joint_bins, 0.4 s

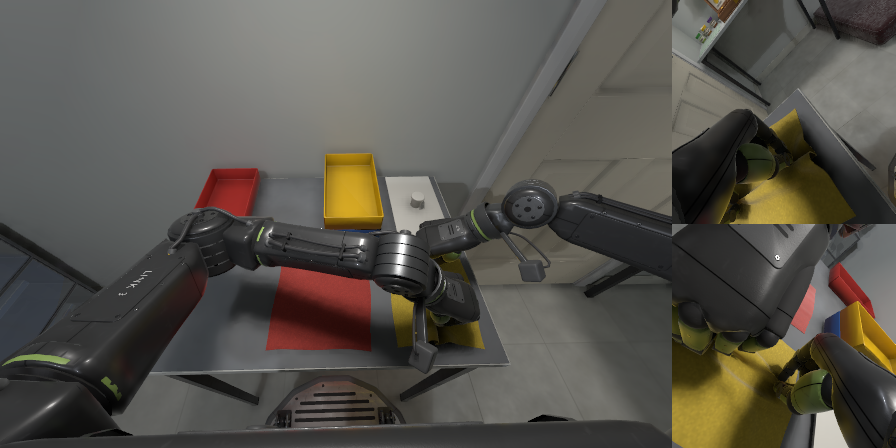R joints 70 71 -81 121 101 -54 -46, 366 -203 14, 8 -1 -100, 7 100 -1, 0, tips 16 46 122, 16 60 124, 7 45 63, -10 43 56, -22 42 51. L joints 68 -1 -87 110 57 -65 15, 251 -196 16, 7 -1 -100, 7 100 -1, 0, tips 16 -51 123, 16 -58 126, 6 -45 63, -10 -43 56, -22 -42 51. Torso joints 307. Base. Camera 97 -5 489, 64 -1 -77, -3 -100 0

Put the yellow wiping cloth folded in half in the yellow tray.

131 129 131 130 131 124 130 0 128 124 131 128 132 131 128 128 128 128 128 128 128 128 128 131 127 132 130 132 124 130 0 128 132 130 127 124 131 128 128 128 128 128 128 128 128 128 128 128 128 128
